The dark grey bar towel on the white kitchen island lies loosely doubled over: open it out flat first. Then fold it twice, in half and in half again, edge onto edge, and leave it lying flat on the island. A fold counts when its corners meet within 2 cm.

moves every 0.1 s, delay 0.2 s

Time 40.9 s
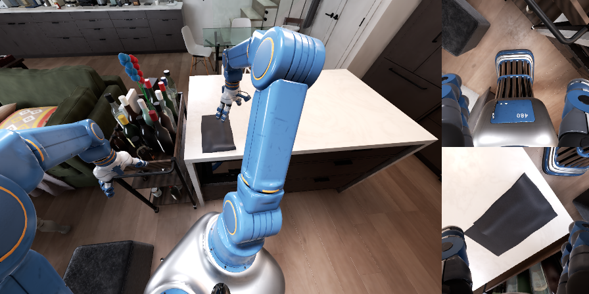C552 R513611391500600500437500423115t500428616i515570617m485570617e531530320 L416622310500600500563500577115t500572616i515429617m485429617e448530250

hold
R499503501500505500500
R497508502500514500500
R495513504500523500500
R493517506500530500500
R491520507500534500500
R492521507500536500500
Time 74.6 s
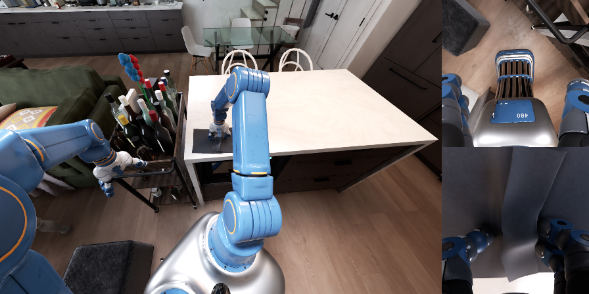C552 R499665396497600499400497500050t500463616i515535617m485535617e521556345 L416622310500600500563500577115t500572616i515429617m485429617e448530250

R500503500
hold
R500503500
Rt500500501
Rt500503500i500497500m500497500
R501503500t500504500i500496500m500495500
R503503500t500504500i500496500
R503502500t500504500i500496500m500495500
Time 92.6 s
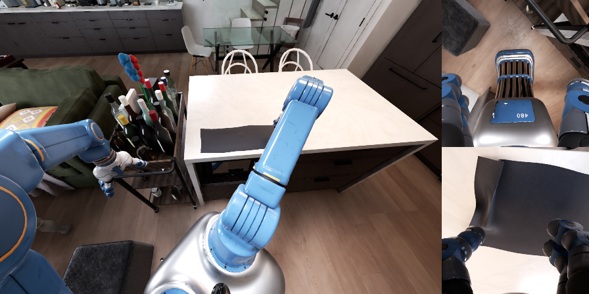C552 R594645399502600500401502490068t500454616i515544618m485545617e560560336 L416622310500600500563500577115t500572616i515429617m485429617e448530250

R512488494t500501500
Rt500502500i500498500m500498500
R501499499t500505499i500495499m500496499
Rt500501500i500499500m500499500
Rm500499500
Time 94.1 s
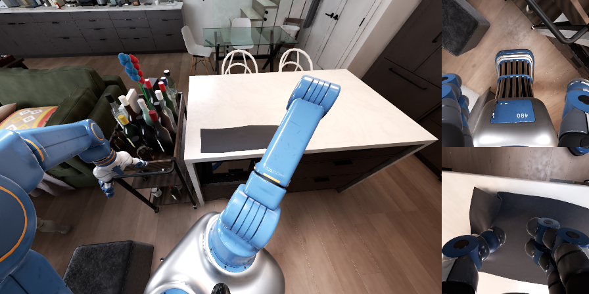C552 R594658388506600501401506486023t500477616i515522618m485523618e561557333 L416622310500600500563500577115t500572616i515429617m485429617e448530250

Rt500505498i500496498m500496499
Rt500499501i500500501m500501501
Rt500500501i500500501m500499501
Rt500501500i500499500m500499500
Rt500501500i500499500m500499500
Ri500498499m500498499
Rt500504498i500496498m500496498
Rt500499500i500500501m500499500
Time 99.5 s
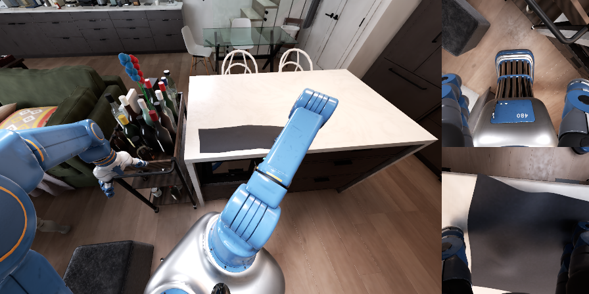C552 R603665390503600501401503487115t500428616i515573616m485572617e567567336 L416622310500600500563500577115t500572616i515429617m485429617e448530250

R504504500
Ri500494502m500494502
Ri500494502
Rm500495501
R502501499t500503500i500494500m500495499
R502492499499501499500t500510500i500491500m500492499
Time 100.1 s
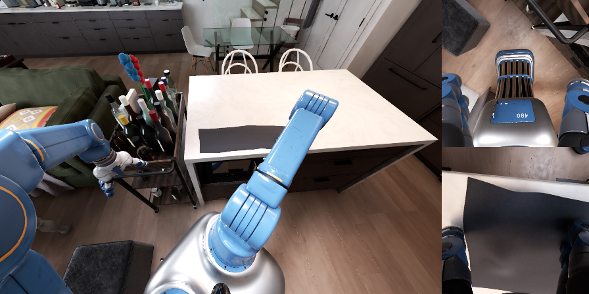C552 R604665390503600501401503487115t500428616i515569618m485568618e568568336 L416622310500600500563500577115t500572616i515429617m485429617e448530250

R502482500499502500500t500512500i500489499m500490499
R501476501500502500500t500511500i500491499m500490499
R503474500500502501500t500510499i500490499m500490499
R506472501t500511500i500489500m500489500
R510470503t500511500i500490500m500494500
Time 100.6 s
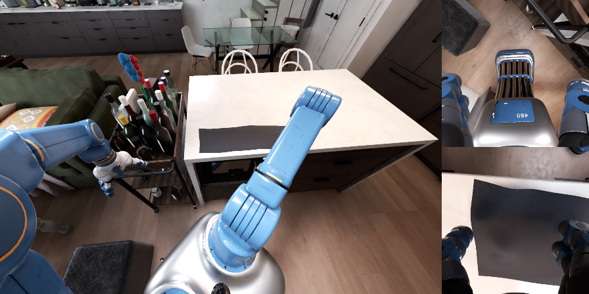C552 R605657390502600500401502489094t500440616i515557618m485556618e567564334 L416622310500600500563500577115t500572616i515429617m485429617e448530250

R511470503t500504500i500495500m500495500
R511470502t500504500i500496500m500496500
R511470503t500500499i500499500m500499500
R510473503t500504500i500497500m500497500
R509479502t500503500i500498500
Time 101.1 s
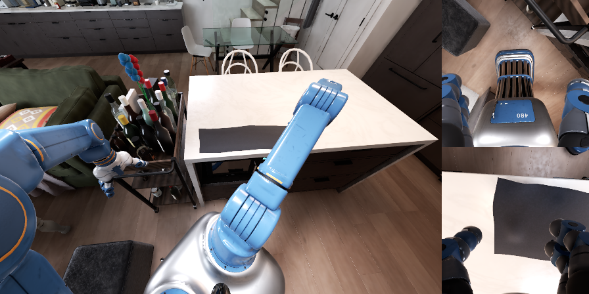C552 R610641391502600500401502490075t500450616i515548618m485548617e567561332 L416622310500600500563500577115t500572616i515429617m485429617e448530250

R506485501t500503500i500497500m500497500
R503493500t500501500i500499500m500499500
hold
R500500500
hold
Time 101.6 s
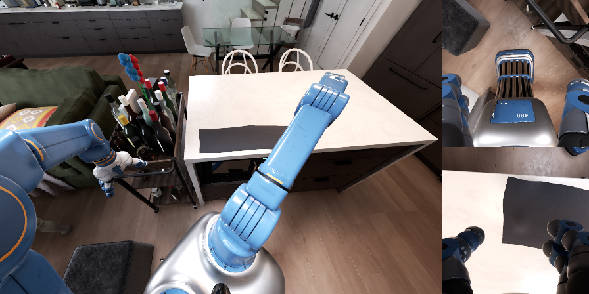C552 R613632392502600500401502490070t500453616i515545618m485546617e568561331 L416622310500600500563500577115t500572616i515429617m485429617e448530250

R498504501
R495514505500502500500
R491525509500503500500
R487535512500504500500
R485541513500504500500
R486541513500504500500
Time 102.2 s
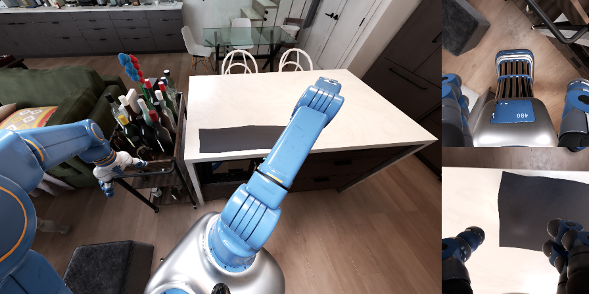C552 R610640395502600500400502493070t500453616i515545618m485546617e567564333 L416622310500600500563500577115t500572616i515429617m485429617e448530250

R489538511500503500500
R494533505501502500500
R498527501
R500520500
R500512500
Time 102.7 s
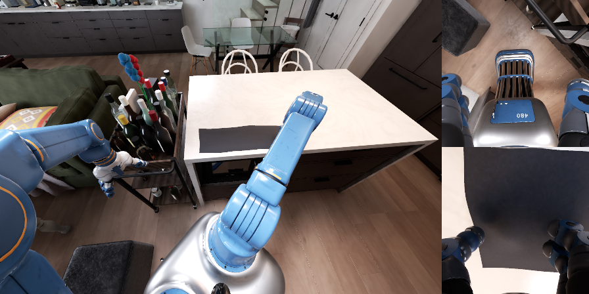C552 R605661400501600500400501499070t500453616i515545618m485546617e566575339 L416622310500600500563500577115t500572616i515429617m485429617e448530250

R500506500
hold
hold
hold
hold
Ri499501500
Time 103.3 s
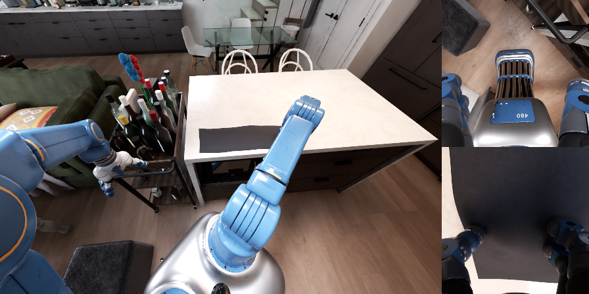C552 R605665400501600500400501499070t500453616i516545617m485546617e567579340 L416622310500600500563500577115t500572616i515429617m485429617e448530250

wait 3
R499502501500499499500
R496502504500498499500
R493502507500497500500i499501501
R491502510500496500500
R491502510500496500500
R492502509500496500500
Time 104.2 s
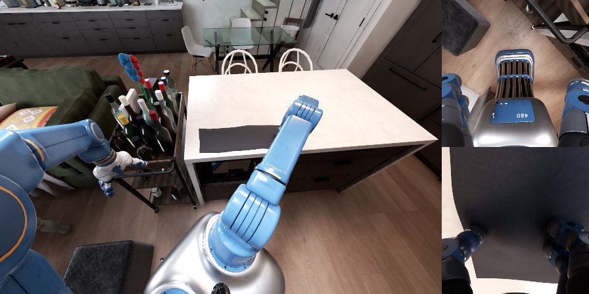C552 R603665402501600500400501495070t500453616i515545617m485546617e566580341 L416622310500600500563500577115t500572616i515429617m485429617e448530250

R494503507500497500500
R497503504500498499500
hold
hold
R500491501500500500500i498502501
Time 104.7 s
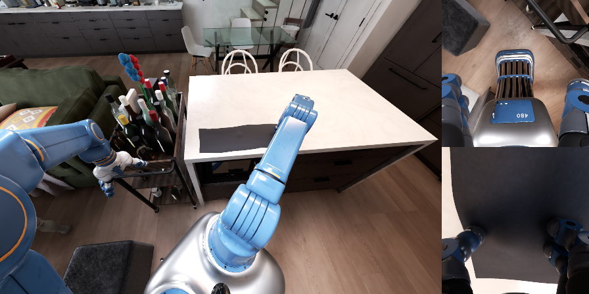C552 R600665406501600500401501490070t500453616i516545617m485546617e565583343 L416622310500600500563500577115t500572616i515429617m485429617e448530250

R500480501
R501471499i500501500
R501468494i501499499
R504465487
R506464481500500501500
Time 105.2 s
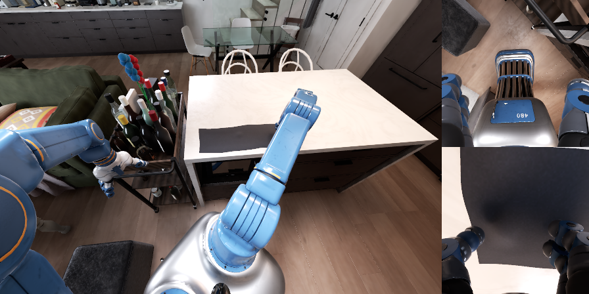C552 R600656405501600500401501490071t500453616i514546618m485546617e564578341 L416622310500600500563500577115t500572616i515429617m485429617e448530250

R506465480
R505469481
R504476486
R503482490
R502490494
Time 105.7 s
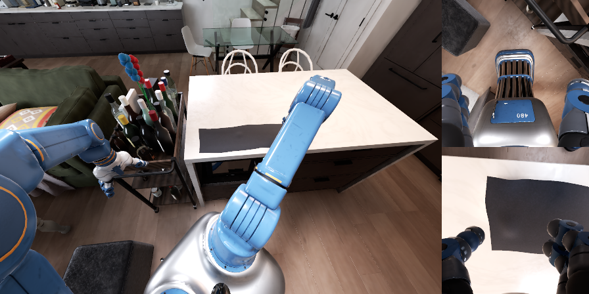C552 R603638396500600500401500490070t500453616i515545617m485546617e564561334 L416622310500600500563500577115t500572616i515429617m485429617e448530250

hold
R500500500
hold
R497500500t500503500i500497500m500497500
R484501500t500508500i500491500m500492500
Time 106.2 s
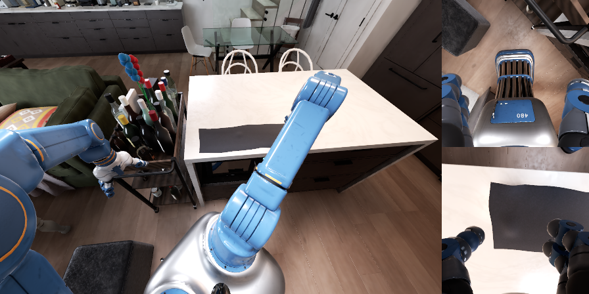C552 R603635394500600500401500490070t500453616i515545617m485546617e564557331 L416622310500600500563500577115t500572616i515429617m485429617e448530250

R469502501t500510500m500491500
R457504501t500503500i500497500m500497500
R450504501500501500500t500501500i500499500m500499500
R449504500t500505500i500495500m500495500
R449504500t500505500i500495500
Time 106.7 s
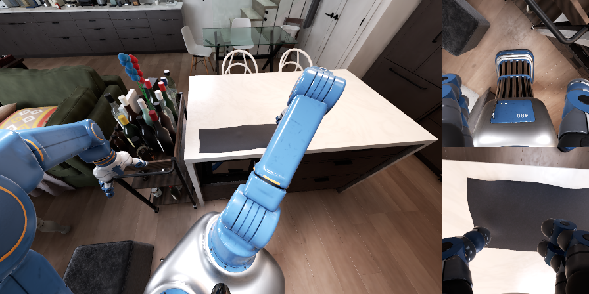C552 R588636394500600500401500490057t500460616i515539617m485539617e559551331 L416622310500600500563500577115t500572616i515429617m485429617e448530250

R448504500t500505500
R448504501t500503499
R448504501t500507498i500495499m500495499
R448505501t500501500i500499500m500499500
R449504501
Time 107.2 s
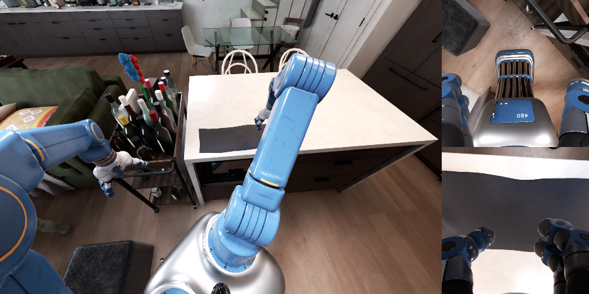C552 R560639394500600500400500491047t500464616i515534617m485535617e548543330 L416622310500600500563500577115t500572616i515429617m485429617e448530250

R449504501
R448504501
R448505500
R448505500500501500500
R448505501
